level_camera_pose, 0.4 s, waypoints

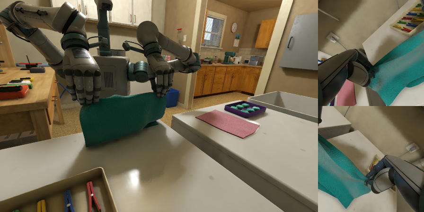R -173 130 372, 0 100 1, 59 0 -81, 0, tips 17 36 123, 22 53 120, 4 48 123, -12 48 120, -28 50 106. L -1 135 493, 1 100 1, -54 0 84, 3, tips 16 -46 118, 20 -65 123, 5 -62 125, -13 -57 120, -27 -58 108. Camera 284, 2 35 94, 100 -5 0
R457533343500600501559500419000t500500500i500500500m500500500r500500500l500500500 L500534373501600501446500584003t500500500i500500500m500500500r500500500l500500500

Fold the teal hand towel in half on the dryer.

R458535341500600500559500419000t505543473i496475488m501488493 L501537371501600501446500584000t505471482i500523493m500517493r500501500l500499500
